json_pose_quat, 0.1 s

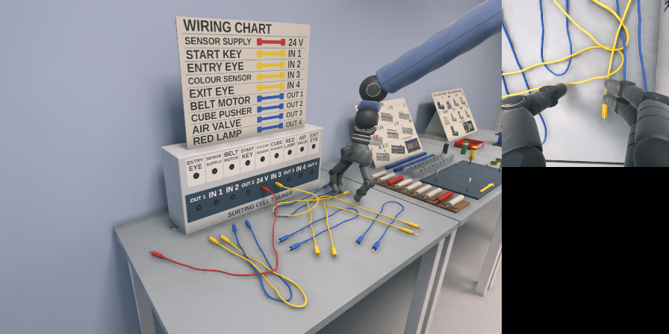R 608 -620 34, 4 28 -96, 93 -36 -7, 62, tips 0 -43 172, 15 40 172, -15 42 174. Base. Camera 294 329 493, 58 -74 -36, -79 -61 -1
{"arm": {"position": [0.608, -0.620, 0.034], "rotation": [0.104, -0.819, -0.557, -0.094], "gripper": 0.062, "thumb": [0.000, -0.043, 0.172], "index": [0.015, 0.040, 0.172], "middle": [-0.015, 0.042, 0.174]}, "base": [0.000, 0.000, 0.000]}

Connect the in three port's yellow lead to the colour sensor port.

{"arm": {"position": [0.611, -0.623, 0.046], "rotation": [0.087, -0.829, -0.548, -0.078], "gripper": 0.044, "thumb": [0.000, -0.032, 0.159], "index": [0.015, 0.030, 0.160], "middle": [-0.015, 0.031, 0.160]}}
